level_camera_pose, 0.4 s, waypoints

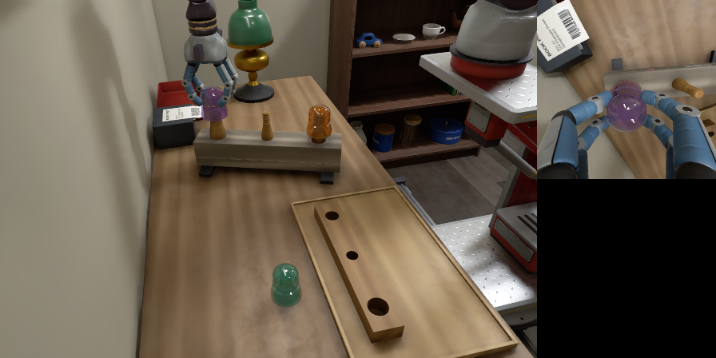R -149 379 852, 0 100 0, 98 0 -21, 38, tips 19 -26 146, 18 27 145, -18 25 145, -18 -26 146. Base. Camera 566, -3 59 81, 100 5 0
R463595463500600500598500479038t500500500i500500500m500500500r500500500 B500500500

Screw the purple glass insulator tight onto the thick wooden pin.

R463598463500600500598500479023t499514496i502478493m502481494r502521494
